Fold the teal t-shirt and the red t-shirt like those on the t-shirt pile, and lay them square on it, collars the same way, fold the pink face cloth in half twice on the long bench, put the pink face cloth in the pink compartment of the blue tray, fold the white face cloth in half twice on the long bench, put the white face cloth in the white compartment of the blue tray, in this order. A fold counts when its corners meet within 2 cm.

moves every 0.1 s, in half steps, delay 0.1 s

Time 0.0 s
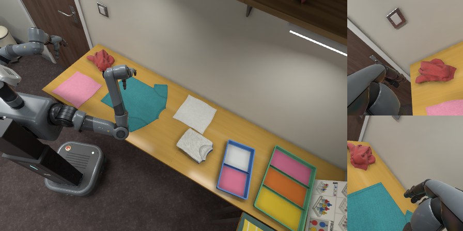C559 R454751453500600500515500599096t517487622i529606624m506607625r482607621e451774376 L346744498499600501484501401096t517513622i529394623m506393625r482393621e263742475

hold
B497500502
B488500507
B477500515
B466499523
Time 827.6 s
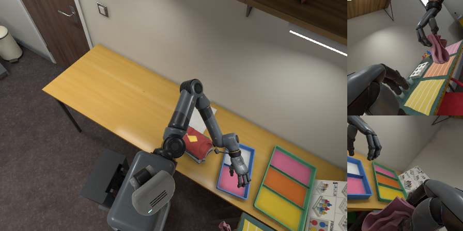C559 R598757239529595510589470533005t515536624i524558625m506559625r487552622e497776199 L619764303517588456470547583060t517491624i527416625m506415625r484415621e542687394

B553499479
B544499481
R497498503 B534499484
B523500491
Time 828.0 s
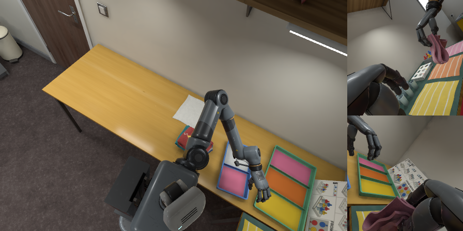C559 R615757223529595508591470527005t515536624i524557625m506559625r487552622e513776190 L640764286514588455476547585060t517491624i527416625m506415625r484415621e571687382

B511500498
B503500503
B501500512
L497498503 B503500524
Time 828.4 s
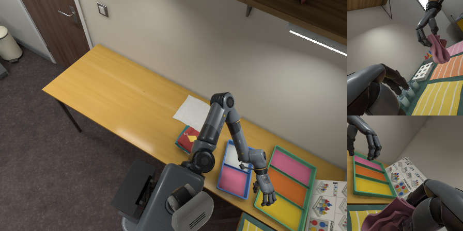C559 R618757222530595508591469527005t515536624i524557625m506559625r487552622e518776187 L643764284514588455476547585060t517491624i527416625m506415625r484415621e578687378

B505500536
R506502500 B507500546
L503500503 B509500556
B510500564
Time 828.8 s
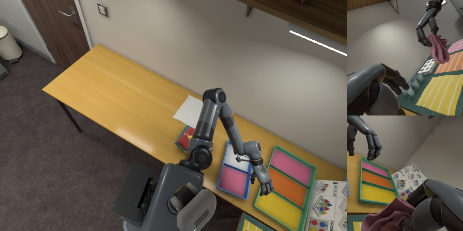C559 R626757233529595511588469537005t515536624i524558625m506559625r487552622e528776188 L644764298519588457466547582060t517491624i527416625m506415625r484415621e570687384

R497498503 L497498503 B511500571
B512501576
B512501580
L501502502 B512501582
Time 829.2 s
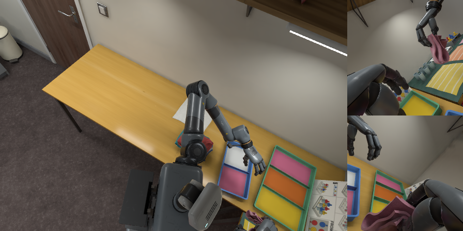C559 R635757257526595517578469555005t516536624i524558625m506559625r487552622e549776192 L639764325528588462450547573060t517491624i527416625m506415625r484415621e550687392

B512501581
B512501579
R498500501 B512501575
L499498498 B511501569
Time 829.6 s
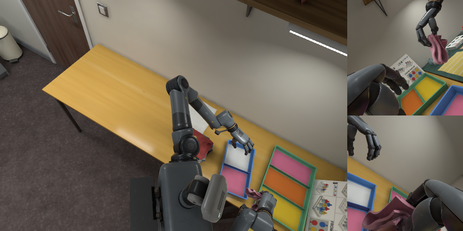C559 R640757286521595522563469571005t516536624i524558625m506559625r487552622e572776201 L628764353536588469435547559060t517491624i527416625m506415625r484415621e526687397

B510500562
B508500553
R499498498 L501500497 B507500544
B505500533
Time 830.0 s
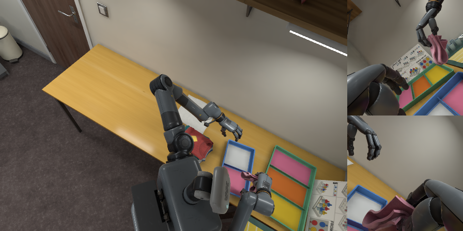C559 R640757307517595525550470581005t516536624i524558625m506558625r487551622e588776213 L616764371541588476425547547060t517491624i527416625m506415625r484415621e506687396

B504500521
R501500496 L501498497 B502500509
hold
hold
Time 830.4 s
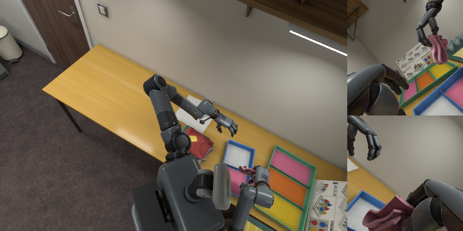C559 R639757314515595526545470584005t517536624i524558625m506558625r487551621e594776218 L612764376542588478423547542060t517491624i527416625m506415625r484415621e499687395

L499500498
hold
hold
hold
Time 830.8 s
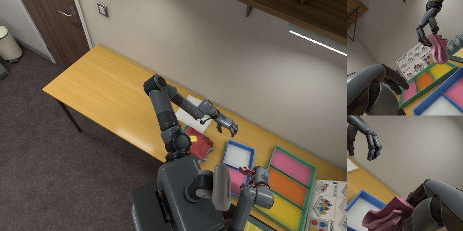C559 R639757313516595526545469584005t517536624i524558625m506558625r487551621e593776218 L612764376542588478423547543060t517491624i527416625m506415625r484415621e499687395

hold
hold
hold
hold
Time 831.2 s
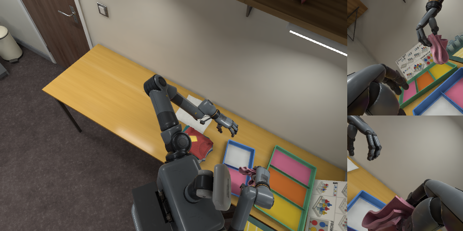C559 R639757313516595526545469584005t517536624i524558625m506558625r487551621e593776218 L612764375542588478423547543060t517491624i527416625m506415625r484415621e499687395

hold
R497504499498500501500 L499502498
R496508499494498502500 L496504495501502502500
R494512500489498506500 L495506491501504504500
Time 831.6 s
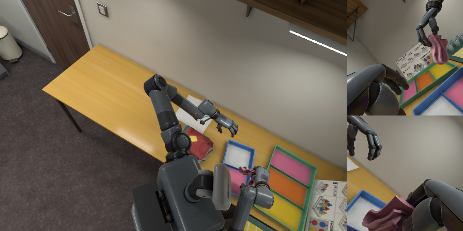C559 R639758313515596525545470584005t517536624i524558625m506558625r487551621e593776218 L612764375542588478423547543060t517491624i527416625m506415625r484415621e499687395

R492516503486496507500 L494510489504504505500
R489520504482496509500 L494514485504506505500
R487526505481494511500 L494516483505506507500
R485528506477494513500 L493518481503508508500
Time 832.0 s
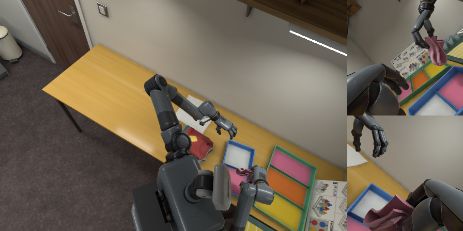C559 R636762313509599515544483588005t517536624i524558625m506558625r487551621e596775220 L611767373538590479423543547060t517491624i527416625m506415625r484415621e500687396

R482530504474494512500 L492520477505508507500
R482534504473494512500t503524491i499486495m500492497 L491522476505508509500
R482536504471494515500t503522492i499487495 L489520476505508509500
R481534505473494512500t502521492i499488495m500493497 L489520476505510509500
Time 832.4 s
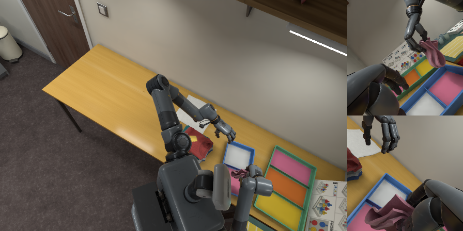C559 R632769314499600496541504591005t517536624i524557625m506558625r487551621e601773224 L609771368531593480423537553060t517491624i527416625m506415625r484415621e502688397

R481532505473494512500t503524491i499487495m500492497 L492520477505508507500
R482530504474494512500t503523491m500493497 L494518479505508507500
R483528506478494510500t502521493i499489496 L494516479505508507500
R485526506479494508500 L494514483504506505500
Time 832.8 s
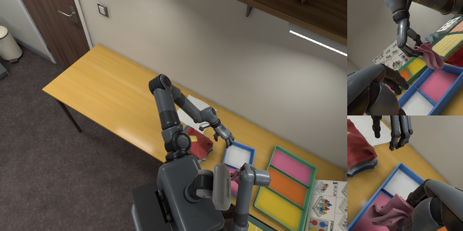C559 R628776314491597476536525590005t517536624i524557625m506557625r487551621e605771230 L607776363525595482425530559060t517491624i527416625m506415625r484415621e505689398

R486522503483496506500e517488511 L495512487504506505500
R490514502489498504500e520486501 L497508491
R496508501492498503500e518488498 L497504492501502502500
R498504501e510494498
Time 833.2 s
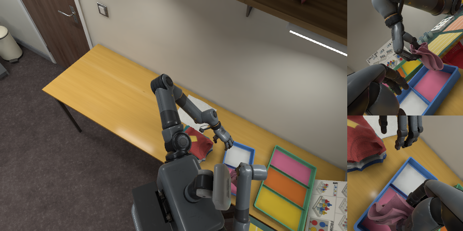C559 R626780314488593465532536587005t517535624i524557625m506557625r487551621e608768233 L606778361521596483426527562060t517491624i527416625m506415625r484415621e507689399

hold
L500500500
hold
hold
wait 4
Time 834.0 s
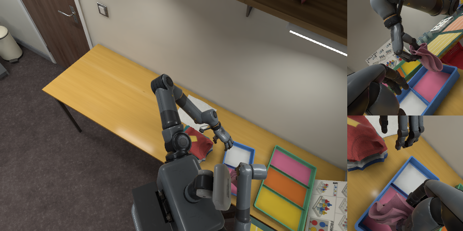C559 R625780314488593465531537587005t517535624i524557625m506557625r487551621e609767233 L605778360521596483426527562060t517491624i527416625m506415625r484415621e507689399

R501504497500498500500e506496493
R501510497500496500500e512492485
R500516494500492500500e511492479
R499522492501490502500e510494475
R498528490501488502500t502521492
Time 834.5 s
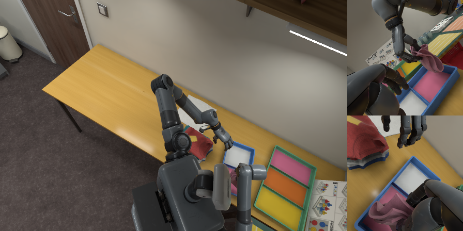C559 R626782314489593464529537588005t517535624i524557625m506557625r487551621e611766230 L605778360521596483426527562060t517491624i527416625m506415625r484415621e507689399

R501530491500486500500
R501534491500488500500
R502536493500488500500
R502534493500492500500
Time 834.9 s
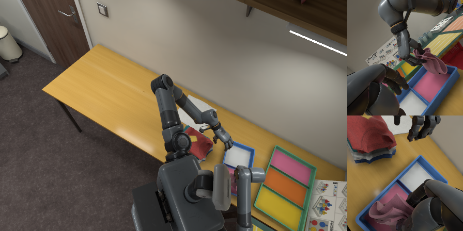C559 R626789312492593464520537591005t517536624i524557625m506557625r487551621e611766226 L605778360521596483426527562060t517491624i527416625m506415625r484415621e507689399

R502530493500494500500
R499528498
R499526503498498501500
R500524506
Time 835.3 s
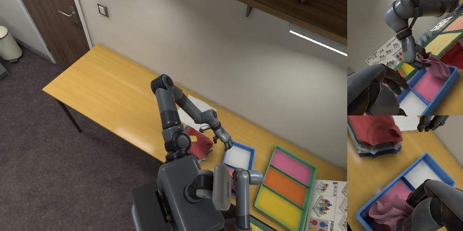C559 R626796311494593463516537591005t517536624i524557625m506557625r487551621e610767223 L605778360521596483426527562060t517491624i527416625m506415625r484415621e507689399

R503522509496500499500
R504520511
R504520511496500501500
R506520511496500501500
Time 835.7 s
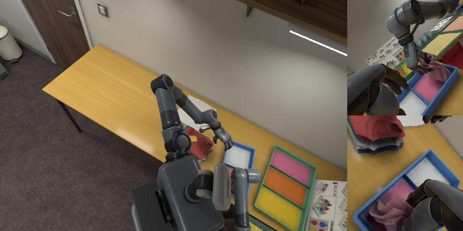C559 R627800313494592461516540590005t517536624i524557625m506557625r487551621e610767225 L605778360521596483426527562060t517491624i527416625m506415625r484415621e507689399

R507520512496502501500
R507520514496502499500
R506520515496502499500
R506520515496504501500
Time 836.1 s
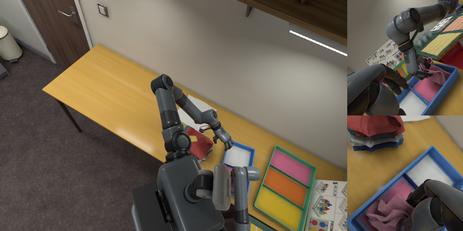C559 R628805315493590458516543589005t517536624i524557625m506557625r487551621e610767228 L605778360521596483426527562060t517491624i527416625m506415625r484415621e507689399

R507518512
R505514509498502501500
R503508508
R501504504
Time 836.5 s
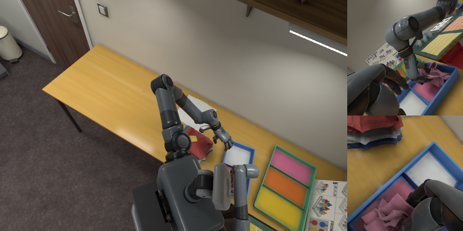C559 R629809318491589456518545588005t517536624i524557625m506557625r487551621e611767232 L605778360521596483426527562060t517491624i527416625m506415625r484415621e507689399

hold
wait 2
R500500500
R500498500
R502494499501498502500
